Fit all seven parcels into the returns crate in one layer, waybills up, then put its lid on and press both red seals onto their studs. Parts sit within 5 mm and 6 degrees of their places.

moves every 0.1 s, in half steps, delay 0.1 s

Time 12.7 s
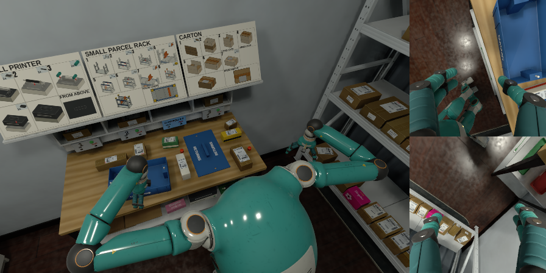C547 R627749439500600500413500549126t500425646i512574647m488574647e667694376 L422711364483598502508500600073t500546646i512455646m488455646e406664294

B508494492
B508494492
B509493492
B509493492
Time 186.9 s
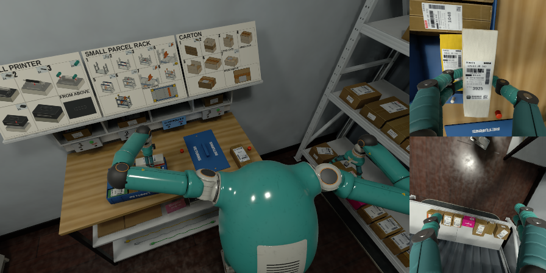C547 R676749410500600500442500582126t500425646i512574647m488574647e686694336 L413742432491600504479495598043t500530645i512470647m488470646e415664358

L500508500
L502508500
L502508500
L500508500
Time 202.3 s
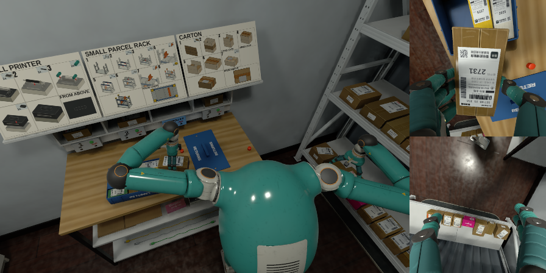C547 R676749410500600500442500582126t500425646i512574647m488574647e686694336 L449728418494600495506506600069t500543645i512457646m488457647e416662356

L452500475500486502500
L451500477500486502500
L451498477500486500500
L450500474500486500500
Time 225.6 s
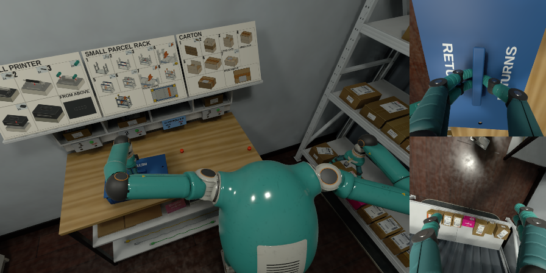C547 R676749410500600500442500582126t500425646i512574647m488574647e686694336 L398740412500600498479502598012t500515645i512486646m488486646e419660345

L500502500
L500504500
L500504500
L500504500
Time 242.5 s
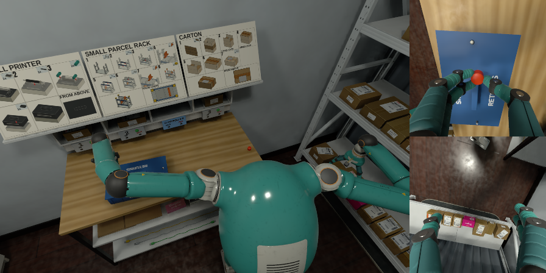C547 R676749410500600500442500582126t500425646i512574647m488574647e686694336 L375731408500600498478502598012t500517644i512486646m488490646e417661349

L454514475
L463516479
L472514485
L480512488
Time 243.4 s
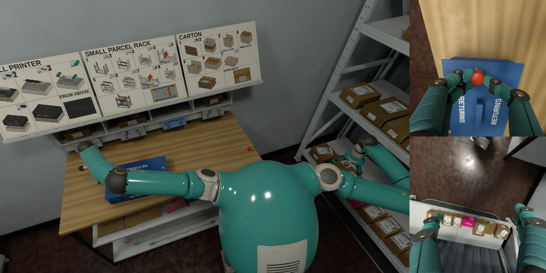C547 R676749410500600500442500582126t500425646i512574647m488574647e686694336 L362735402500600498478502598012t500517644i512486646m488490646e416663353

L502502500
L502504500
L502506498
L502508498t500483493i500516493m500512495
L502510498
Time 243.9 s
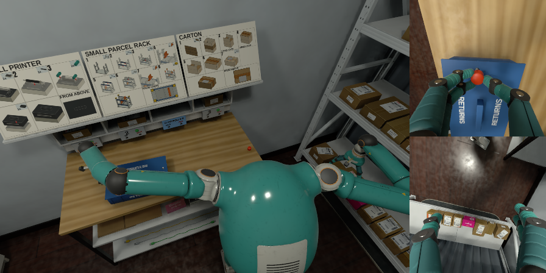C547 R676749410500600500442500582126t500425646i512574647m488574647e686694336 L363736402500600498478502598012t500517644i512486646m488490646e416663352

L502510500
L502510498
L502512498
L502512498
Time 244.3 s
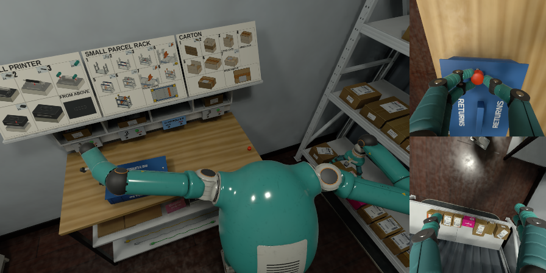C547 R676749410500600500442500582126t500425646i512574647m488574647e686694336 L363738401500600498478502598012t500517644i512486646m488490646e416663352

L502512500
L500508500
L500506500
L500504500
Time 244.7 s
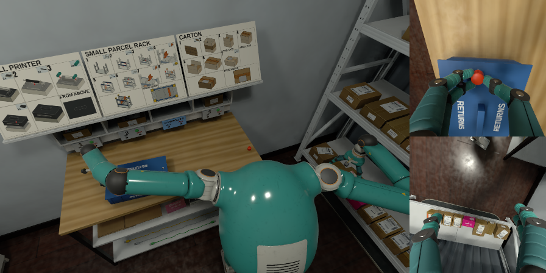C547 R676749410500600500442500582126t500425646i512574647m488574647e686694336 L363740401500600498478502598012t500517644i512486646m488490646e416663352

L500504500
hold
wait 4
L500502500
hold
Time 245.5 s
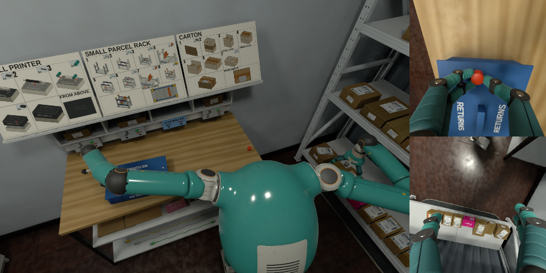C547 R676749410500600500442500582126t500425646i512574647m488574647e686694336 L364741401500600498478502598012t500517644i512486646m488490646e416663353

L500502502
L500504502
L502504502
L502504500
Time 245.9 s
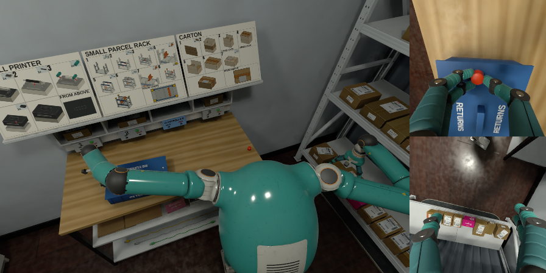C547 R676749410500600500442500582126t500425646i512574647m488574647e686694336 L363742402500600498478502598012t500517644i512486646m488490646e416663353

L500504500
L500504500
L500504500
L500504500
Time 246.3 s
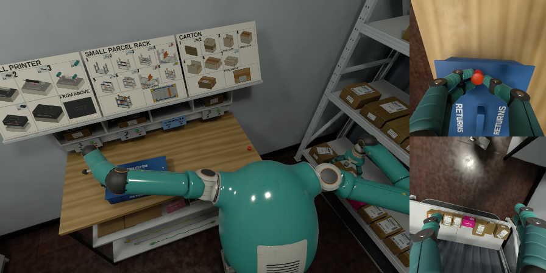C547 R676749410500600500442500582126t500425646i512574647m488574647e686694336 L364742402500600498478502598012t500517644i512486646m488490646e416663353

L500506500
hold
L500504502
L500502502
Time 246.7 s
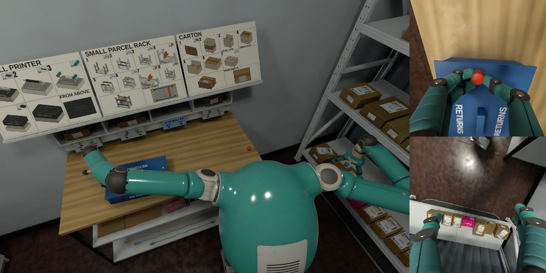C547 R676749410500600500442500582126t500425646i512574647m488574647e686694336 L364743401500600498478502598012t500517645i512486646m488490646e415664353

L500504500
hold
L500504500
L500504500
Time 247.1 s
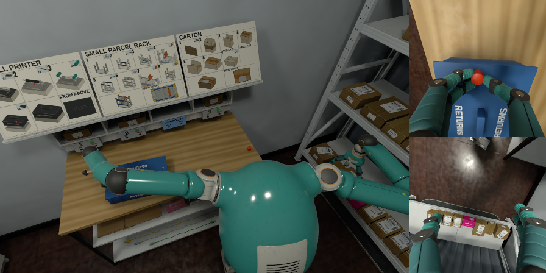C547 R676749410500600500442500582126t500425646i512574647m488574647e686694336 L364744401500600498478502598012t500517645i512486646m488490646e415664353

L500504502
L500506502
hold
L500500500
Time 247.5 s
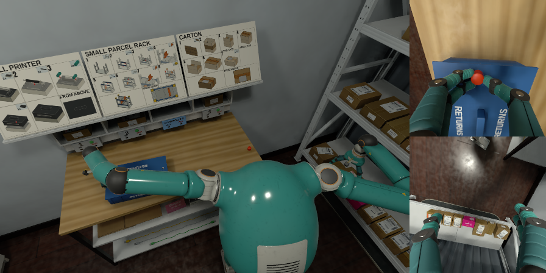C547 R676749410500600500442500582126t500425646i512574647m488574647e686694336 L364744401500600498478502598012t500517644i512486646m488490646e415664354

L500500502
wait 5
L500504502i500514495m500513494
L502508502
L502512500
L500514500
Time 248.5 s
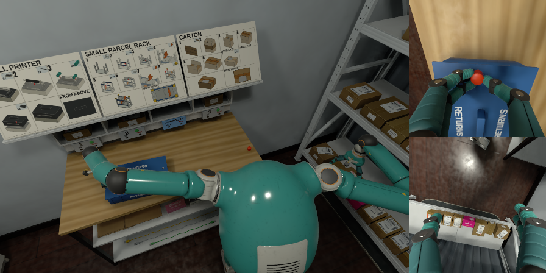C547 R676749410500600500442500582126t500425646i512574647m488574647e686694336 L364745401500600498478502598012t500517644i512485646m488490646e415664354

hold
hold
L500514502
hold
L500514500
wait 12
L500512500
hold
L500510500
hold
L500508500
hold
L500506500
hold
hold
L500504500
hold
L500504500
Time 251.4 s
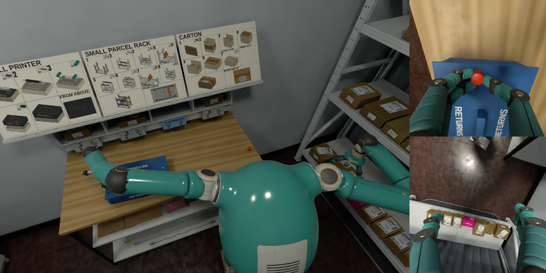C547 R676749410500600500442500582126t500425646i512574647m488574647e686694336 L364744401500600498478502598012t500517644i512485646m488490646e415664354

L500502500
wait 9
L500500500
hold
L500500502
L500498502
hold
L500498500
hold
L500496500
hold
hold
hold
hold
hold
hold
L500498500t500488495i500510496m500509496
L502500500t500496499i500503499m500503499
Lt500501500i500499500m500499500
Lt500502500i500498500m500498500
Lt500503500i500497500m500497500
Lt500504500i500495500m500495500
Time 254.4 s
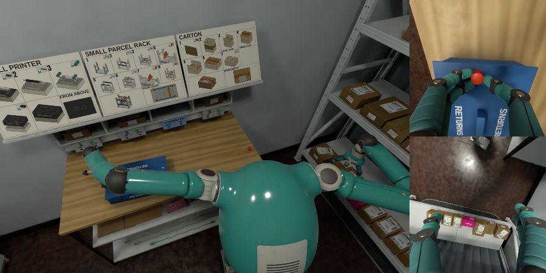C547 R676749410500600500442500582126t500425646i512574647m488574647e686694336 L364744401500600498478502598016t500519645i512483647m488488646e415663353

L500496500t500510500i500488500m500484500
L500490500t500508500i500490500m500486500
L500482498i500494500m500490500
L502478498
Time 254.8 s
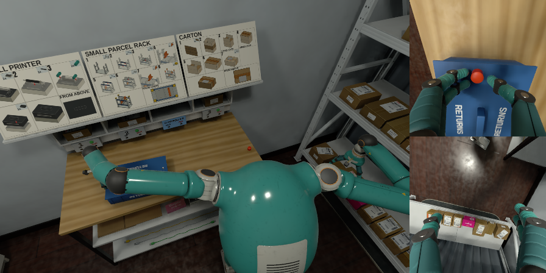C547 R676749410500600500442500582126t500425646i512574647m488574647e686694336 L364743402500600498478502598035t500527645i512474647m488476646e416663353

L506472501
L506468501
L506470501
L504476501
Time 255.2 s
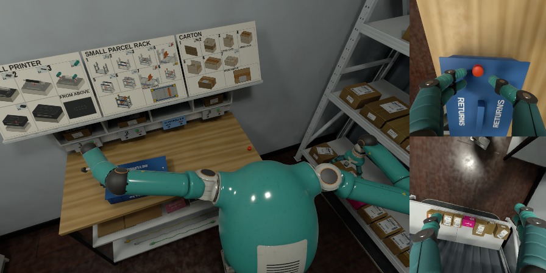C547 R676749410500600500442500582126t500425646i512574647m488574647e686694336 L365737402500600498478502598039t500528645i512472647m488472646e416662352

L502482502
L502488502
L502494500
hold
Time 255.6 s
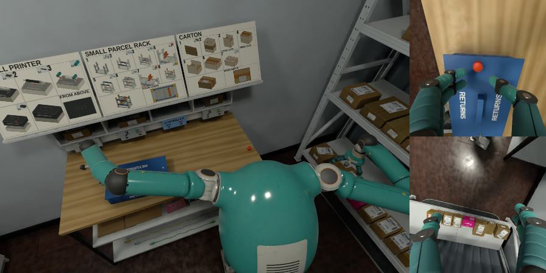C547 R676749410500600500442500582126t500425646i512574647m488574647e686694336 L365733402500600498478502598039t500528645i512472647m488472646e417661351

L500500500
hold
L502500502
L511500506
L524502511
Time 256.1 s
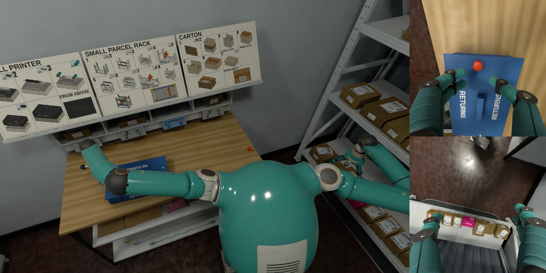C547 R676749410500600500442500582126t500425646i512574647m488574647e686694336 L366733402500600498478502598039t500528645i512472647m488472646e417661351

L540500516
L555500520500502500500
L571498525e508492481
L582496531500502498500e505496483
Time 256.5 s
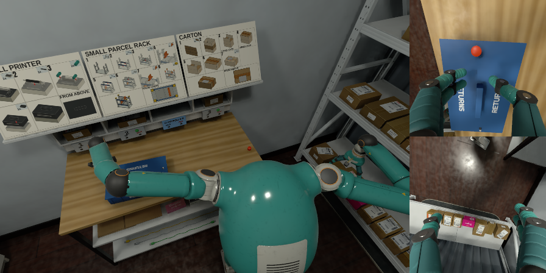C547 R676749410500600500442500582126t500425646i512574647m488574647e686694336 L375733406500600498479502598039t500528645i512472647m488472646e418659348

L585494536500502498500
L583496536
L585498536500502500500
L587498537
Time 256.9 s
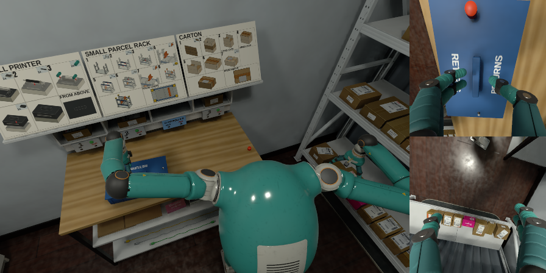C547 R676749410500600500442500582126t500425646i512574647m488574647e686694336 L394732413500600498480502598039t500528645i512472647m488472646e419658346

L587500535500502498500
L587502537
L586502538500502498500e487516524
L586502538500504498500
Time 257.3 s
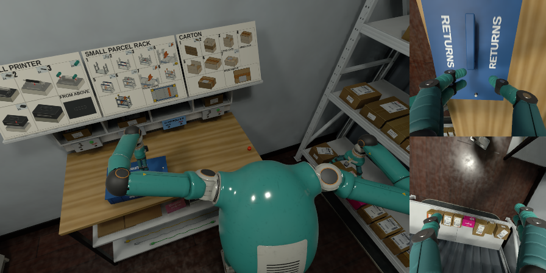C547 R676749410500600500442500582126t500425646i512574647m488574647e686694336 L412732420500600498481502598039t500528645i512472647m488472646e419657348

L587504535
L588508533500502500500
L586508532500502500500
L585508534500504500500
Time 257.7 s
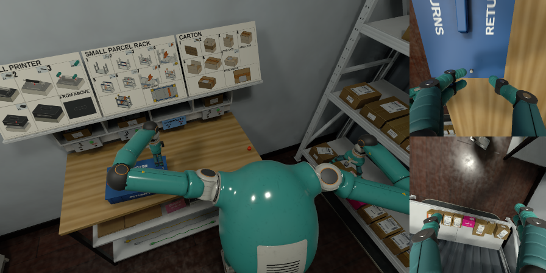C547 R676749410500600500442500582126t500425646i512574647m488574647e686694336 L431733428500600498483502599039t500528645i512472647m488472646e416661356

L585508534
L585506534500502498500
L586506532500504498500
L586508530
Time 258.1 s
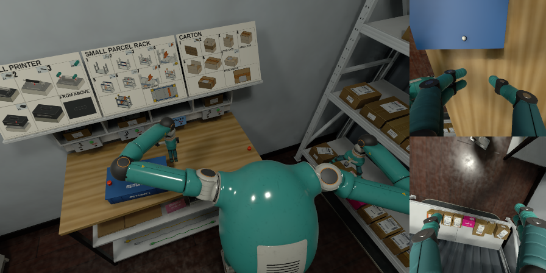C547 R676749410500600500442500582126t500425646i512574647m488574647e686694336 L450735435500600498485502599039t500528645i512472647m488472646e414667369

L588510531500502500500
L588510529500502500500e514532588
L589512527e520528587
L589512525500504500500e524534588
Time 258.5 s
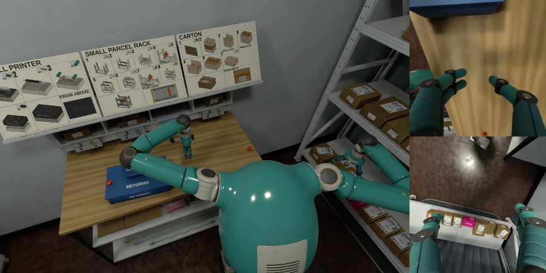C547 R676749410500600500442500582126t500425646i512574647m488574647e686694336 L468737441500600498487502599039t500528645i512472647m488472646e415675387

L589512525e534532590
L588510529500502498500
L588510529500502498500
L587512526
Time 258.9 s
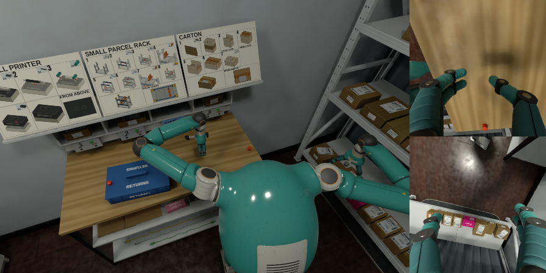C547 R676749410500600500442500582126t500425646i512574647m488574647e686694336 L488739446500600498489502599039t500528645i512472647m488472646e423682406

L585508524500502500500
L587506524500504500500
L589508525
L589512523
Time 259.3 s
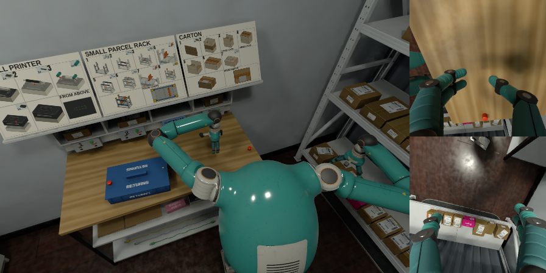C547 R676749410500600500442500582126t500425646i512574647m488574647e686694336 L506741451500600497492503600039t500528645i512472647m488472646e436687423

L589512525500502498500
L589514525500504498500
L589512527e579504545
L587512526502502500500
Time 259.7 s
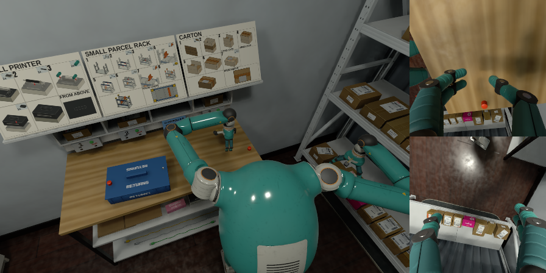C547 R676749410500600500442500582126t500425646i512574647m488574647e686694336 L526744456500600497493503600039t500528645i512472647m488472646e452691435

L585512524502502500500
L585514524
L583522524500502498500
L580528521
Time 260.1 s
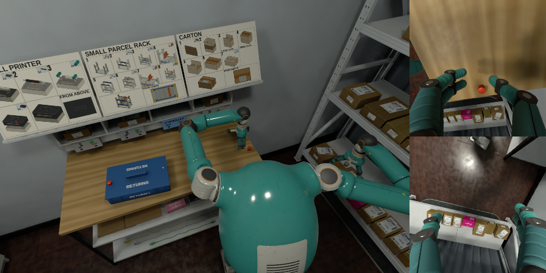C547 R676749410500600500442500582126t500425646i512574647m488574647e686694336 L544747462500600497494503600039t500528645i512472647m488472646e470692442

L568528519
L556526517
L541524510
L528520505
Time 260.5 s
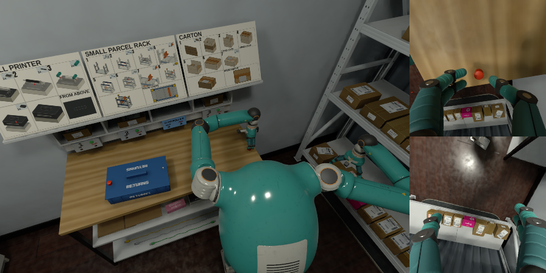C547 R676749410500600500442500582126t500425646i512574647m488574647e686694336 L558753465500600497495503600039t500528645i512472647m488472646e485695445

L514510503
hold
L500500500
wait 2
L500502500
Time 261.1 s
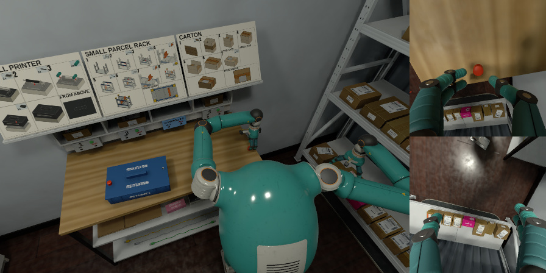C547 R676749410500600500442500582126t500425646i512574647m488574647e686694336 L561755466500600498495502600039t500528645i512472647m488472646e489696445

L500504502
L500506502
L500508502
L500510502
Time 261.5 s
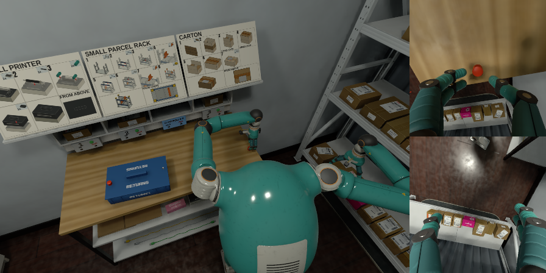C547 R676749410500600500442500582126t500425646i512574647m488574647e686694336 L561755466500600498495503600039t500528645i512472647m488472646e489697445

L498512502
L498512502
L500510502
L500510502
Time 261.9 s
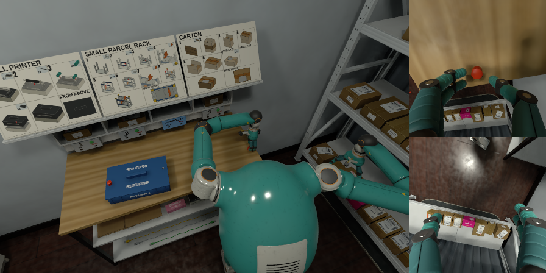C547 R676749410500600500442500582126t500425646i512574647m488574647e686694336 L560758466500600497495503600039t500528645i512472647m488472646e489698445

L500512502
L498512502
L498512500
L500510500
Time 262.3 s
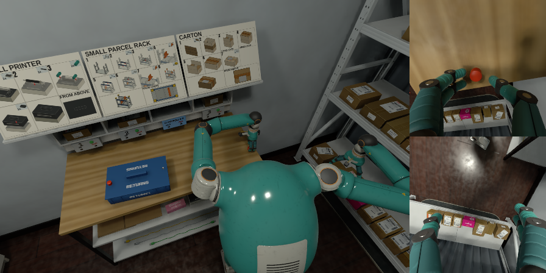C547 R676749410500600500442500582126t500425646i512574647m488574647e686694336 L560760467500600498495502600039t500528645i512472647m488472646e489699444

L500508502
L500506502
hold
hold
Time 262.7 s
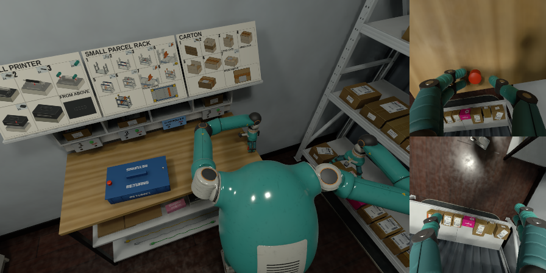C547 R676749410500600500442500582126t500425646i512574647m488574647e686694336 L560762467500600497495503600039t500528645i512472647m488472646e489700444

L498500498t500499500i500502500m500501500
L497502495t500496500i500505500m500505500
Li500505500
Lt500496500i500505500m500505500
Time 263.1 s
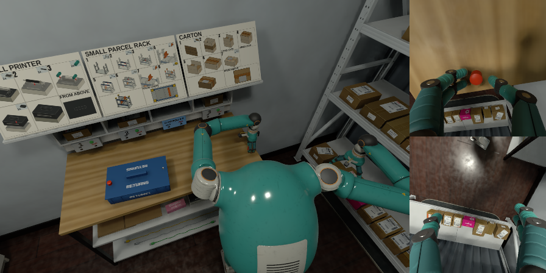C547 R676749410500600500442500582126t500425646i512574647m488574647e686694336 L560762466500600498495502600035t500526645i512475647m488475646e489700444

Lt500496500i500505500m500505500
Lt500496500i500505500m500505500
Lt500496500i500505500m500505500
Lt500496500i500505500m500505500
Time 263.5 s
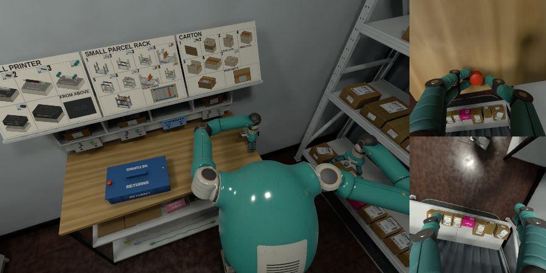C547 R676749410500600500442500582126t500425646i512574647m488574647e686694336 L560762466500600498495502600024t500521645i512481647m488480646e488700444

Lt500496500i500505500m500505500
Lt500496500i500505500m500505500
Lt500501500i500503500m500505500
Lt500499500i500502499m500501500
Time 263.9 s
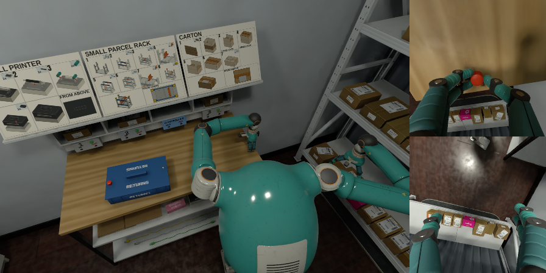C547 R676749410500600500442500582126t500425646i512574647m488574647e686694336 L560762466500600498495502600016t500518645i512485647m488485647e488700444

Lt500492497i500506497m500505498
Lt500484494i500511496m500509496
Lt500480491i500514494m500513494
Lt500482492m500513494
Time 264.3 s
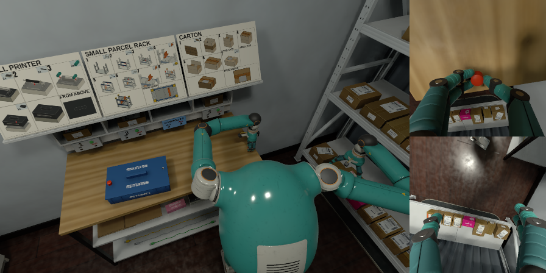C547 R676749410500600500442500582126t500425646i512574647m488574647e686694336 L560762466500600498495502600013t500517645i512486646m488486646e488700444

L498498500t500482492i500515494m500514494
L496492499
L493484497
L487476495
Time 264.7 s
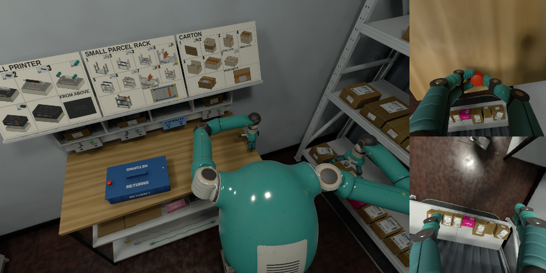C547 R676749410500600500442500582126t500425646i512574647m488574647e686694336 L559761466500600498495502600013t500516645i512487646m488487646e488700444

L479470492
L465468489
L454468487
L444472485
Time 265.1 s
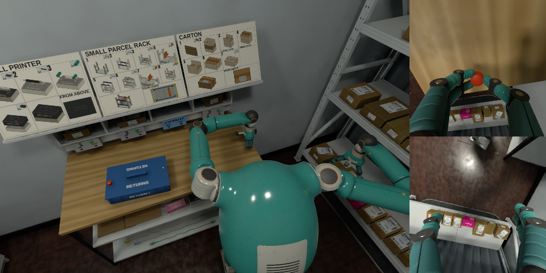C547 R676749410500600500442500582126t500425646i512574647m488574647e686694336 L553755464500600498495502600013t500516645i512487646m488487646e483697444

L439480480
L435484480
L434484482
L434486484
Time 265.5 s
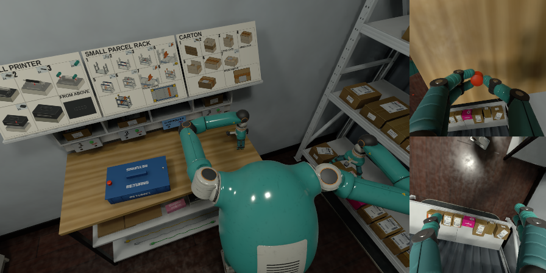C547 R676749410500600500442500582126t500425646i512574647m488574647e686694336 L540750461501600498495502600013t500516645i512487646m488487646e469695442

L434488484
L434486482
L435484480
L433484479
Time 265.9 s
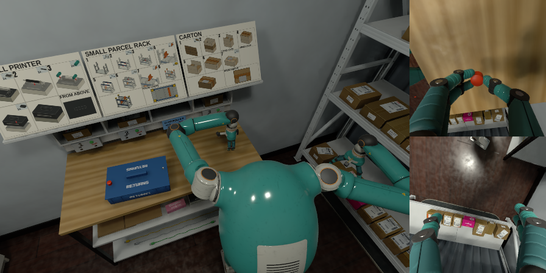C547 R676749410500600500442500582126t500425646i512574647m488574647e686694336 L526747457500600498495502600013t500516645i512487646m488487646e456693437

L433484479
L433484479
L435484478e447480458
L433486479e444476451
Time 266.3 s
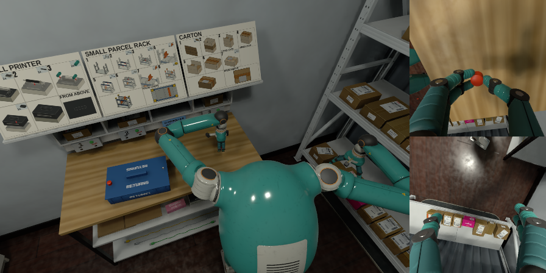C547 R676749410500600500442500582126t500425646i512574647m488574647e686694336 L511744453500600498495502600013t500516645i512487646m488487646e442690429

L433486479500498502500
L435488478500496502500
L437490476
L436490474500496500500
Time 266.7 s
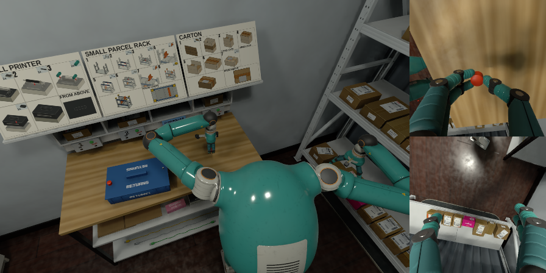C547 R676749410500600500442500582126t500425646i512574647m488574647e686694336 L497741448500600498493502600013t500516645i512487646m488487646e431685418

L433488475500494500500
L435488476
L437488476498496500500
L435488476498496500500
